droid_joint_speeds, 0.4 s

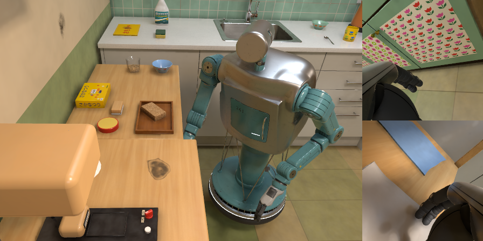R joints 27 9 -22 55 -9 -90 150, 366 -320 321, -1 -1 -100, -64 -77 2, 40, tips 14 19 124, 24 75 126, 6 74 125. L joints -28 11 -9 120 -14 -35 23, 290 220 448, 0 0 -100, -100 0 0, 96, tips 15 12 123, 21 -106 124, 4 -106 125. Torso joints 87. Camera 1169 469 1519, -61 -54 -58, -68 73 3

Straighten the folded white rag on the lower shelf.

[0.02, 0.01, -0.01, -0.02, -0.01, 0.03, -0.03, 0.58, 0.004, 0.000, -0.001, 0.000, 0.001, -0.003, 0.000, 0.000, 0.000, 0.00, 0.00, 0.00, 0.00, 0.00, 0.00, 0.00, 0.00, 0.000, 0.000, 0.000, 0.000, 0.000, 0.000, 0.000, 0.000, 0.000, 0.000]
